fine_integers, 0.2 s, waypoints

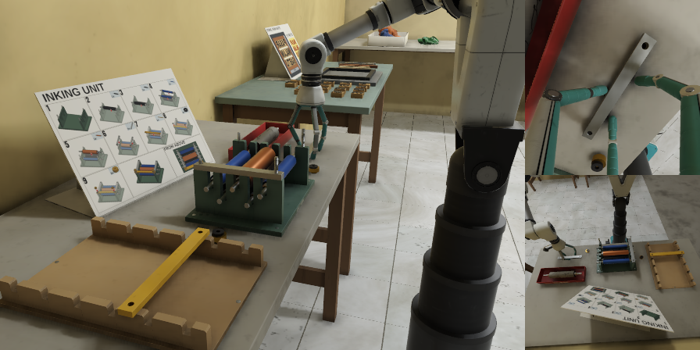R 389 -479 13, 0 0 -100, -100 7 0, 59, tips 0 -16 200, 40 23 199, -40 23 200. Camera 179 836 457, 24 -90 -37, -97 -26 0
38940,-47870,1327,-21445,22924,-41,5930,0,-1615,19994,3960,2295,19946,-3994,2329,19996

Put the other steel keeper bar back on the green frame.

38930,-47874,1330,-21444,22925,-38,3001,0,41,19406,2870,1648,19945,-2848,1633,19995
